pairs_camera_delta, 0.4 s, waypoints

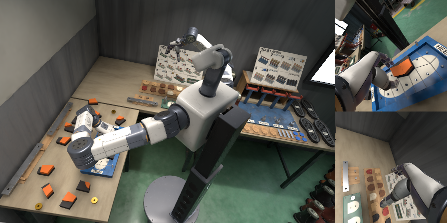R 34 -386 1431, -16 72 68, -70 -57 43, 96, tips 15 -12 123, 21 106 124, 4 106 125, -13 107 122, -28 104 102. L -347 174 1185, -15 70 70, -98 -18 -2, 52, tips 15 -14 125, 24 -80 125, 6 -80 126, -10 -40 66, -21 -39 60. Camera 1066, 16 -72 -68

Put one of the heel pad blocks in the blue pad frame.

R: position x=+0 y=+0 z=+0 | L: position x=-37 y=-9 z=-4 rotation rx=+4.1 ry=-18.8 rz=-17.9 grip=-1 thumb thumb_x=+0 thumb_y=+0 thumb_z=+0 index index_x=+0 index_y=+0 index_z=+0 middle middle_x=+0 middle_y=+1 middle_z=+0 ring ring_x=+0 ring_y=+0 ring_z=+0 little little_x=+0 little_y=+0 little_z=+0
